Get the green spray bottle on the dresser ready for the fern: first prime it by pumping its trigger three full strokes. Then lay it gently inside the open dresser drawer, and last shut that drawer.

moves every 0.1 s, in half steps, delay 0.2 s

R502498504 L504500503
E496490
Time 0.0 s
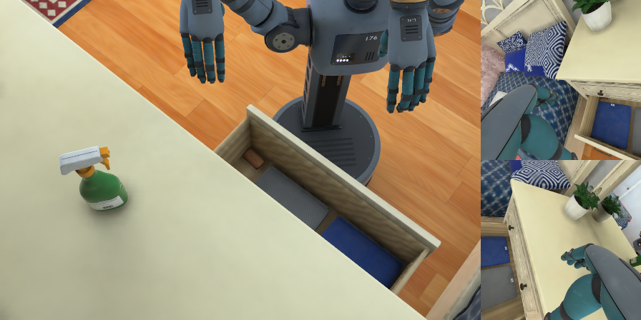C565 R480696397500600500506500400096t515488623i521606624m504606625r487607622l472604602e472700459 L558694377500600500495500600096t515512623i521394624m504394625r487393622l472396602e593695428

L502500504 E487468
R503500501 E478444
E474434
E479448
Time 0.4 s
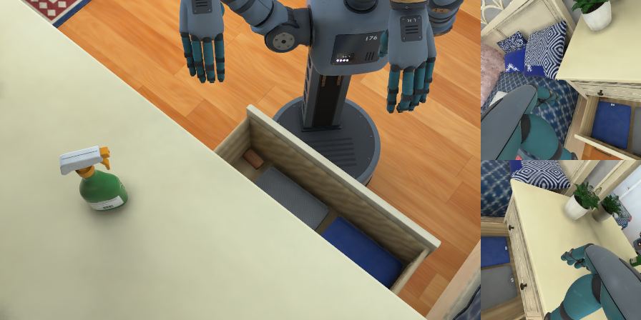C565 R480696397500600500506500400096t515488623i521606624m504606625r487607622l472604602e472700459 L558694377500600500495500600096t515512623i521394624m504394625r487393622l472396602e593695428

hold
hold
hold
hold
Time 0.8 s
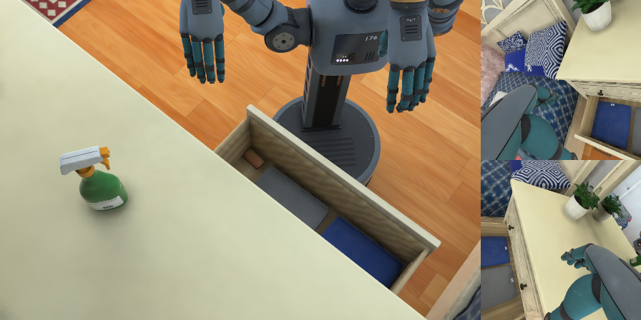C565 R480696397500600500506500400096t515488623i521606624m504606625r487607622l472604602e472700459 L558694377500600500495500600096t515512623i521394624m504394625r487393622l472396602e592695428

hold
hold
R499506496487510499500
R496512486477522498500
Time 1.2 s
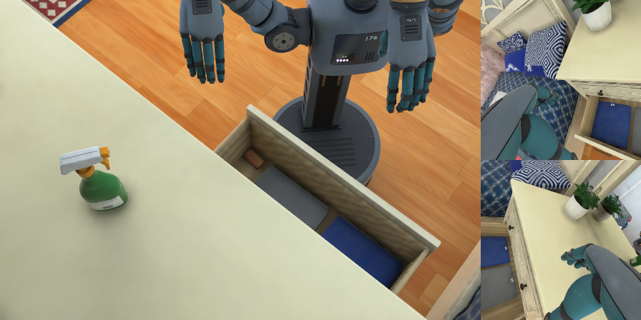C565 R480696397500600500506500400096t515488623i521606624m504606625r487607622l472604602e472700459 L558694377500600500495500600096t515512623i521394624m504394625r487393622l472396602e592695428

R493516483473526499500
R495516482473526499500
R495516482474526498500
R495516482473526496500
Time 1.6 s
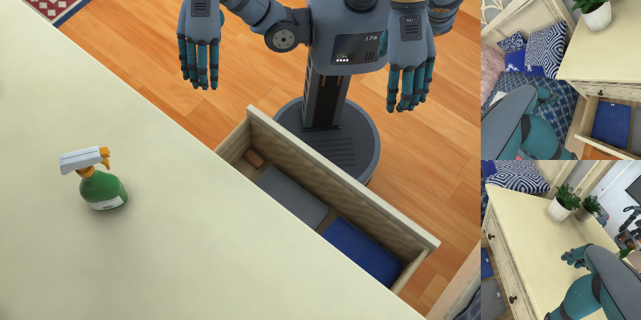C565 R479699393500599484490484402096t515488623i521606624m504606625r487607622l472604602e468705464 L558694377500600500495500600096t515512623i521394624m504394625r487393622l472396602e592695428

R497518481472524497500
R497518481473526499500
R495516482473526499500
R496516483474526498500
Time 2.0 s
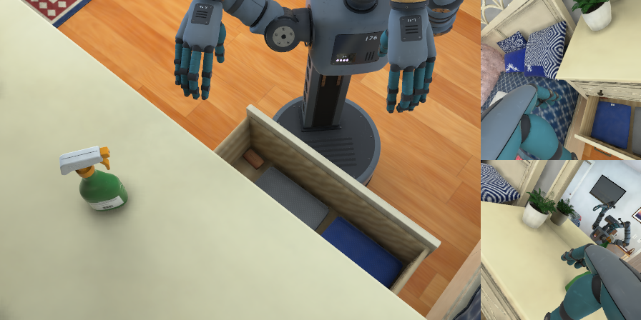C565 R477703388498593464471465411096t515488623i521606624m504606625r487607622l472604602e463712469 L558694377500600500495500600096t515512623i521394624m504394625r487393622l472396602e593695428

R495518482473524496500
R492518481473524496500
R491518482473526496500
R490520481472526494500
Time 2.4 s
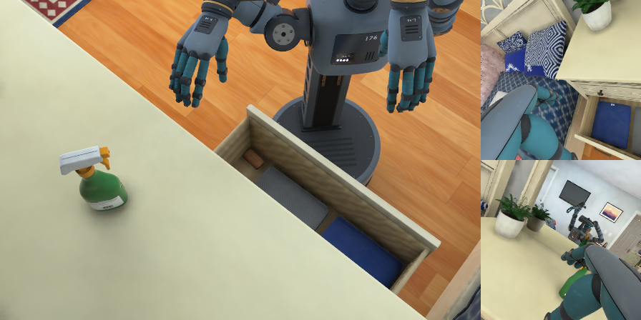C565 R476707382491584447455449427096t515488623i521606624m504606625r487607622l472604602e461716472 L558694377500600500495500600096t515512623i521394624m504394625r487393622l472396602e593695428

R485520481471522493500
R481520482472522490500
R475522483472522487500
R468524485472520487500
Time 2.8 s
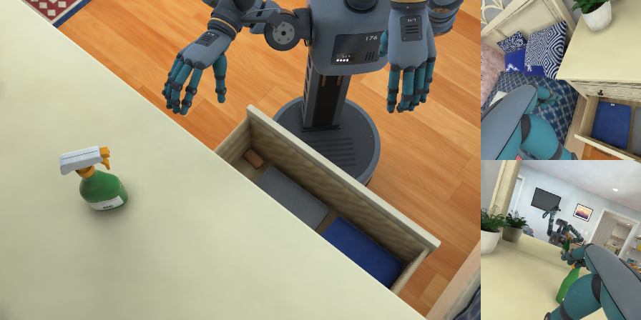C565 R472711377484572433440439448096t515488623i521606624m504606625r487607622l472604602e459719473 L558694377500600500495500600096t515512623i521394624m504394625r487393622l472396602e593695428

R462524486471516485500
R455524486471514481500
R447524489471510478500e480554499
R445524493473506477500e490546521
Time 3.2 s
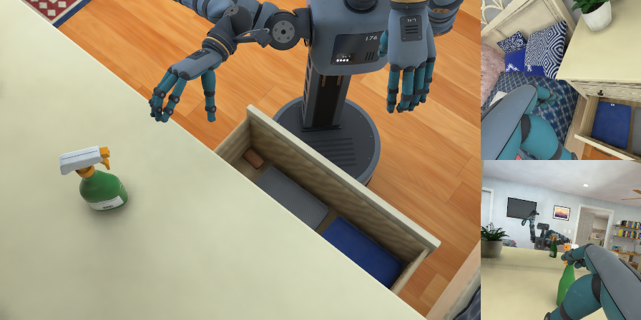C565 R464716373482559421427438471096t515488623i521606624m504606625r487607622l472604602e455726470 L558694377500600500495500600096t515512623i521394624m504394625r487393622l472396602e592695428

R438524497475500476500e501536538
R432524499476496475500e506528546
R426524501478492474500
R425524502480490473500
